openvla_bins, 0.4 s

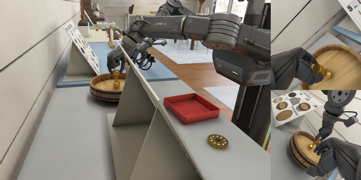R 6 -116 898, -22 96 14, -58 -1 -81, 44, tips 13 11 105, 18 67 106, 4 67 105, -11 68 102, -23 70 92. L -80 -76 799, -2 91 41, 96 -9 25, 14, tips 11 -20 104, 14 -56 106, 5 -37 53, -8 -35 48, -18 -34 43. Base. Camera 366, 1 -91 -41

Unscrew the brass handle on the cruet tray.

128 128 128 128 128 128 139 128 128 128 128 128 128 128 128 128 128 128 128 128 128 128 128 126 127 127 109 120 1 128 128 128 128 128 128 128 128 128 128 128 128 128 128 128 128 128 128
